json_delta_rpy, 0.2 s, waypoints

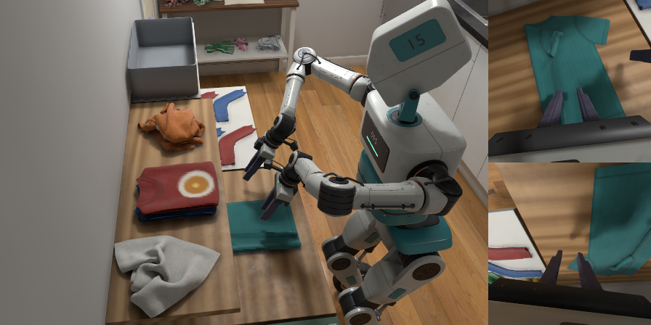R 506 -225 848, 49 -3 -87, 22 97 9, 36. L 472 -20 849, 40 -8 -91, -19 -98 0, 36. Base. Camera 679 1021 2006, -10 -75 -66, -99 13 0

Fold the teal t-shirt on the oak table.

{"right": {"position": {"x": 32.9, "y": -7.0, "z": -2.3}, "rotation": {"roll": -4.2, "pitch": -2.6, "yaw": -4.4}}, "left": {"position": {"x": -23.6, "y": -15.4, "z": -3.8}, "rotation": {"roll": 0.2, "pitch": 0.5, "yaw": 0.3}}}
